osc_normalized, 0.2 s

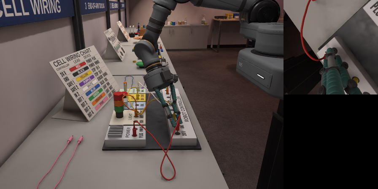R 361 -29 80, -34 46 -82, 93 5 -36, 16. Base. Camera 474 678 475, 1 -93 -37, -100 0 -2

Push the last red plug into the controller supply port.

[-0.001, 0.000, -0.034, 0.000, 0.000, 0.000, 0.87, 0.000, 0.000, 0.000]
